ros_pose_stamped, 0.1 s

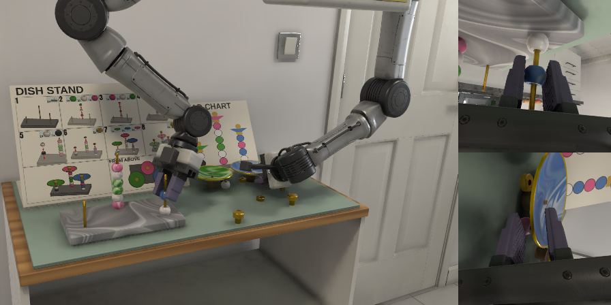R 149 70 869, 90 1 -44, 44 0 90, 26. L 31 394 902, -28 47 -84, -86 -51 1, 23. Base. Camera -898 745 1304, 84 -46 -29, -46 -88 5
right_pose: {position: {x: 0.1494, y: 0.0704, z: 0.8693}, orientation: {x: 0.597, y: 0.603, z: 0.376, w: 0.373}}
right_gripper: {position: 0.0259}
left_pose: {position: {x: 0.0310, y: 0.3936, z: 0.9017}, orientation: {x: -0.833, y: 0.475, z: 0.249, w: 0.138}}
left_gripper: {position: 0.0232}
base: {forward: 0.0000, left: 0.0000, turn_left: 0.000}

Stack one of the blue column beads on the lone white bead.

right_pose: {position: {x: 0.1495, y: 0.0701, z: 0.8693}, orientation: {x: 0.597, y: 0.603, z: 0.376, w: 0.373}}
left_pose: {position: {x: 0.0316, y: 0.3925, z: 0.8869}, orientation: {x: -0.827, y: 0.475, z: 0.259, w: 0.150}}
left_gripper: {position: 0.0004}
base: {forward: 0.0000, left: -0.0002, turn_left: 0.000}
